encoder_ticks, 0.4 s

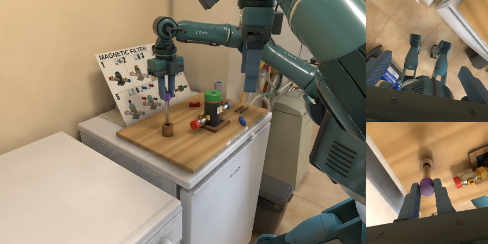R joints 120 24 -112 56 -62 98 70, 571 -209 172, 0 0 -100, -66 -75 0, 23. L joints 136 22 -84 82 133 -115 73, 345 75 331, 0 0 -100, 0 -100 0, 110. Torso joints 257. Base. Camera 391 572 474, 14 -88 -45, -99 -16 0
3418,2319,772,2687,1343,3167,2848,23,3596,2295,1093,2986,3562,740,2882,110,257,0,0,2048

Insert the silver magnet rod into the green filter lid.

3478,2366,798,2730,1344,3232,2744,13,3596,2295,1093,2987,3562,740,2882,110,257,0,0,2048
